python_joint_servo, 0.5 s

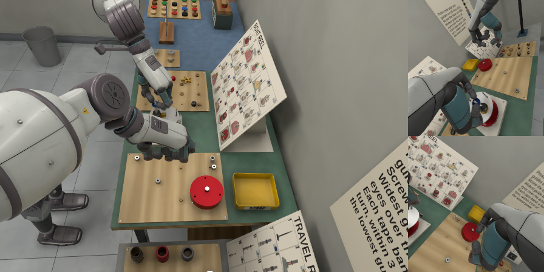R joints 90 60 -103 119 38 -61 77, 623 -235 168, 0 0 -100, 100 -1 0, 12, tips 24 35 133, 26 81 135, 9 54 93. L joints 64 40 -76 115 42 -61 36, 584 -4 134, 0 0 -100, -77 64 0, 7, tips 24 -38 134, 27 -74 136, 9 -55 81. Torso joints 559. Base. Camera 643 -603 728, 11 62 -78, 99 -7 8
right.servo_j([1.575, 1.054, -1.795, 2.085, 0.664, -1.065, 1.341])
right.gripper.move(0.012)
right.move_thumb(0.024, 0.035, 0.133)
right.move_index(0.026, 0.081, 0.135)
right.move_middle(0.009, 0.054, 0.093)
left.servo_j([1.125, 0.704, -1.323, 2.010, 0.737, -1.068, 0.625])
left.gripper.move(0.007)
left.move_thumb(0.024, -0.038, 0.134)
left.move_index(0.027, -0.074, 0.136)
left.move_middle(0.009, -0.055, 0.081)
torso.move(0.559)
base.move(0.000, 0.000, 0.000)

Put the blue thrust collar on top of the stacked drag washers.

left.servo_j([1.120, 0.701, -1.325, 2.003, 0.733, -1.063, 0.623])
left.gripper.move(0.000)
left.move_thumb(0.025, -0.043, 0.133)
left.move_index(0.027, -0.069, 0.134)
